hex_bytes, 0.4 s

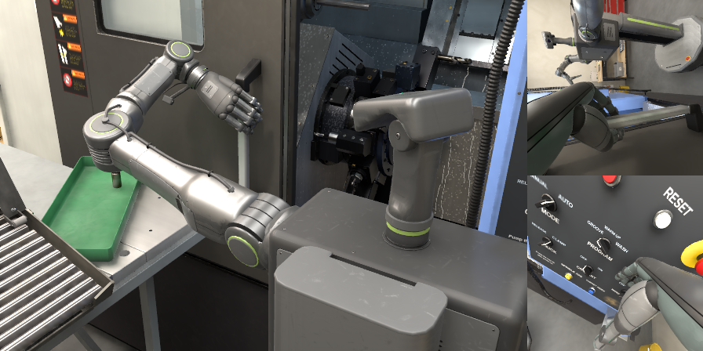R 669 463 767, 0 100 -1, 55 0 84, 114, tips 18 -13 147, 25 124 148, 5 125 149, -15 125 145, -33 123 122. L -38 578 1419, 70 67 26, -35 0 94, 2, tips 19 -42 146, 25 -69 147, 5 -57 145, -15 -67 145, -32 -69 130. Camera 1754, 0 45 89, 100 0 0

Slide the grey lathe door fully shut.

7F07FB8018008008020008008008008008008008008008008008008008008008007676C18A3801800801FF2800800800800800800800800800800800800800800800
